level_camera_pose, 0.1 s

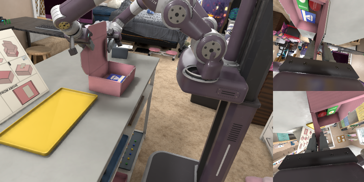R -131 334 1070, -20 50 -84, 95 -10 -28, 14. L -193 271 892, 24 64 73, -97 8 25, 28. Base. Camera 1283, 5 47 88, 100 -10 0
R467583518480550416595490472014 L452568473524564573403508525028 B500500500

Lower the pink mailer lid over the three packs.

R467583517480550416595490472010 L451567473524564573403508525028
